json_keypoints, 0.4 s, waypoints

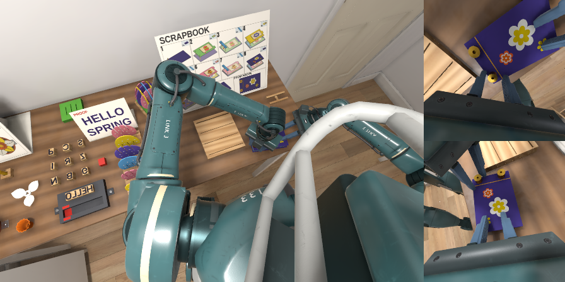R 417 -127 895, -19 60 -78, 95 31 1, 28. L 357 -27 891, 0 -1 -100, -47 -88 1, 35. Base. Camera 75 141 1596, 37 1 -93, 12 -99 4
{"right": {"points": [440.0, -198.7, 988.1, 394.6, -134.3, 894.5, 439.9, -119.5, 894.9]}, "left": {"points": [357.0, -26.2, 1011.4, 343.6, -51.8, 891.7, 369.6, -3.0, 891.1]}, "base": [0.0, 0.0, 0.000]}

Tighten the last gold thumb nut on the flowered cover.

{"right": {"points": [438.6, -197.2, 992.9, 393.1, -133.7, 898.8, 438.5, -119.0, 898.8]}, "left": {"points": [357.7, -24.8, 1022.3, 344.3, -49.6, 902.4, 370.9, -0.5, 902.3]}, "base": [0.1, -0.1, 0.000]}
